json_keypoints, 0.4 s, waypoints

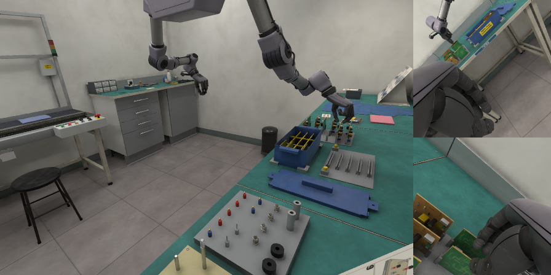R 467 -517 108, 0 -5 -100, 9 -99 5, 13, tips 15 33 124, 22 61 125, 5 61 125, -11 40 66, -27 38 60. L 408 324 196, 5 -9 -99, 10 99 -9, 8, tips 15 -35 124, 21 -58 125, 5 -58 125, -11 -40 66, -27 -38 59. Base. Camera -670 -659 427, 69 62 -36, 65 -76 -6
{"right": {"points": [467.6, -511.2, 227.7, 465.8, -501.0, 107.0, 468.7, -533.6, 108.7], "thumb": [15.0, 33.0, 124.1], "index": [21.7, 60.8, 125.5], "middle": [5.0, 60.7, 125.1], "ring": [-11.3, 40.4, 65.5], "little": [-27.0, 37.6, 59.6]}, "left": {"points": [402.1, 335.2, 315.8, 409.2, 337.8, 195.2, 406.3, 310.1, 197.7], "thumb": [15.0, -35.4, 124.2], "index": [21.5, -58.5, 125.0], "middle": [5.0, -58.3, 125.4], "ring": [-11.3, -40.1, 65.6], "little": [-27.1, -37.6, 59.2]}, "base": [0.0, 0.0, 0.000]}

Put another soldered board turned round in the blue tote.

{"right": {"points": [467.1, -510.3, 201.8, 465.7, -500.4, 81.1, 468.6, -532.8, 82.8], "thumb": [15.1, 33.4, 124.1], "index": [21.6, 60.8, 125.5], "middle": [5.0, 60.8, 125.1], "ring": [-11.6, 40.4, 64.9], "little": [-27.3, 37.5, 59.7]}, "left": {"points": [402.0, 335.2, 315.8, 409.1, 337.7, 195.2, 406.2, 310.0, 197.7], "thumb": [14.7, -35.9, 124.2], "index": [21.3, -58.5, 125.0], "middle": [5.0, -58.4, 125.4], "ring": [-11.4, -40.1, 65.7], "little": [-27.6, -37.5, 58.8]}}
